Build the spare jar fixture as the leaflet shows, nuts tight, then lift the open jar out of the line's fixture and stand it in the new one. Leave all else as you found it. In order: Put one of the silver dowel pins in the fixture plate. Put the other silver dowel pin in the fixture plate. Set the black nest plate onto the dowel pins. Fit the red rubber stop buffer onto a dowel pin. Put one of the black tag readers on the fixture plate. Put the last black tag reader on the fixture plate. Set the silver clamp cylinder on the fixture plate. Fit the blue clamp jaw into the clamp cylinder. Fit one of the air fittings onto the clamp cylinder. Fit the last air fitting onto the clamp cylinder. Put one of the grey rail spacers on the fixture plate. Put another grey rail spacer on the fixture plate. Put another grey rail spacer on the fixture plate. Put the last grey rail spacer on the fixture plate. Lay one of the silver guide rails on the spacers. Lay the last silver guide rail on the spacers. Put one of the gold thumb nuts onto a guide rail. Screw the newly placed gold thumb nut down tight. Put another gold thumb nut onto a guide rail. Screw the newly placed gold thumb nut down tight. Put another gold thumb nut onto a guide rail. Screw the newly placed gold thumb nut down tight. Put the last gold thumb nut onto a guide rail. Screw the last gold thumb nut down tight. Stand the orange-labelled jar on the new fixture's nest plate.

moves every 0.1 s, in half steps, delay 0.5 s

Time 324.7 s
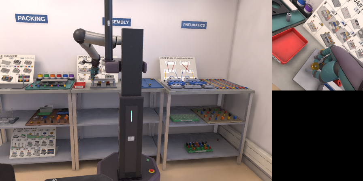C515 R403601720500600500472500596007t512532624i522564625m507545563r490542556l478542551e405501621

R508500501500498500500i497477490e496508489 B500500500
R514500500t503522491i500477490e473552429
hold
hold
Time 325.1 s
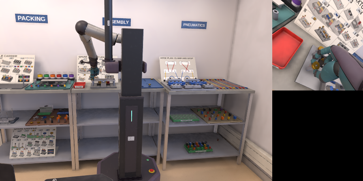C515 R402602719500600498492502600003t511535623i526562625m507545563r490543556l478542551e410481638

hold
R521498505500508498500
R527496508502516498500t502527487i501472485
R529496511502522498500t502528487i501471485
